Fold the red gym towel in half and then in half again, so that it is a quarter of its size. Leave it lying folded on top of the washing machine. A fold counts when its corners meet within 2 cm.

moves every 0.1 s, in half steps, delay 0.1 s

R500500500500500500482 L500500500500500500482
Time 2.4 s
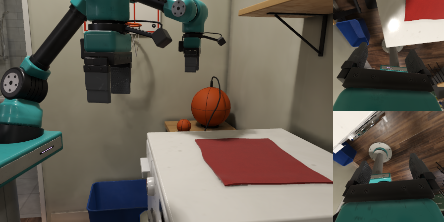C512 R475520376500600500482500402094 L523517504500600500482500402094

R512506505500492500500 L502506496500506500500
R529514512500478500500 L505516488500514500500
R549526521498464500500 L509530483500524500500
R566534529498452498500 L514540477502534498500
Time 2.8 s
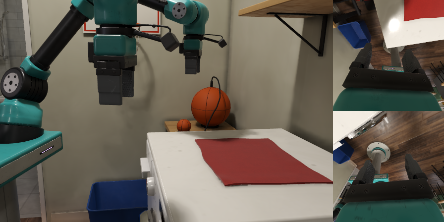C512 R481523379500600499497499400076 L524521502500600500472500404076

R574538533500446498500 L516546473502538498500
R576540533500442498500 L516546471500540498500
R576540533498442498500 L516548473500538498500
R576540533498444498500 L514546473502538498500
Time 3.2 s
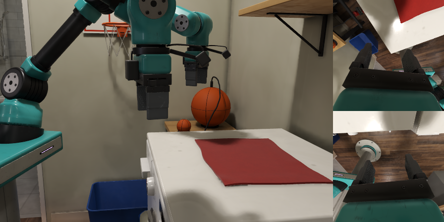C512 R495531385501600499534499406076 L527530497501600501448501415076

R576542533498444498500 L514546473502540498500
R574542531498444498500 L514546473500538498500
R574544531498444498500 L514548475500538500500
R574544533500444498500 L514548475500538498500
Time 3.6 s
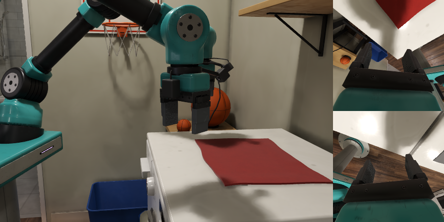C512 R512540392503600499570497429076 L530540491503600501426503433076

R576546533500444498500 L516548475500540498500
R574546531498444498500 L514548475502538498500
R572548531498444498500 L514548477502538498500
R570550531498444498500 L512550477500538498500
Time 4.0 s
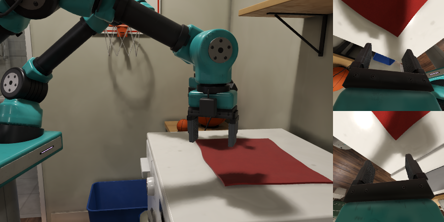C512 R528550399504600500593497464076 L533551486504600502409504458076

R564550528498448498500 L511548481500536500500
R553544522498456498500 L509540485500530500500
R541534517500464498500 L507532488500524498500
R529528514500474498500 L505522490500518498500
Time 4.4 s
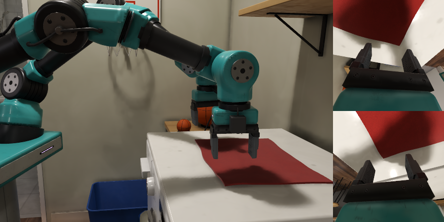C512 R541560405504600500600496501076 L535560482504600501402504482076

R518516507500484498500 L502514494500510500500
R508508503 L500506498500504500500
hold
hold
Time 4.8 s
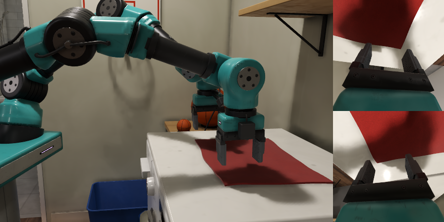C512 R544563406505600501599495511076 L536563481505600500401505489076

R498502498 L498504500
R492520493 L492522497
R485538487 L484540495
R485546485500502500500 L484548495500502500500
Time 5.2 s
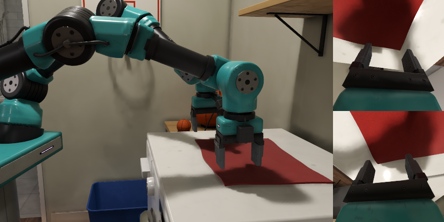C512 R543566405505600501599495511076 L535566480505600500401505489076

R491544491 L490546497
R496538496 L496540500
R498526498 L498528500
R500514500 L500514500
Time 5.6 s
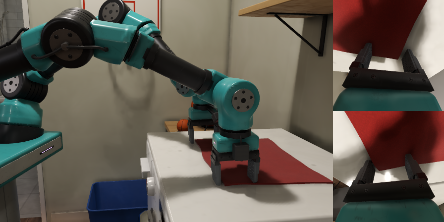C512 R541575403505600501599495510076 L533575480505600500401505490076

hold
hold
R498508500500500500488 L500508500500500500488
R498508500500500500476 L498508500500500500476
R498508500
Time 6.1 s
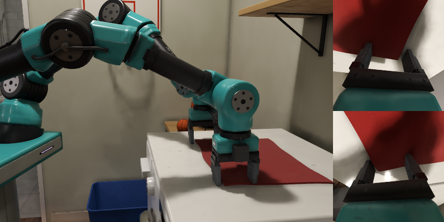C512 R541575403505600500599495510066 L533575480505600501401505490068

R496508500500500502490 L496508500500500500490
R494508500500500502490 L494508500500500500490
R494508500500500502490 L494508500500500502490
R494508500500500502490 L496508500500500502490
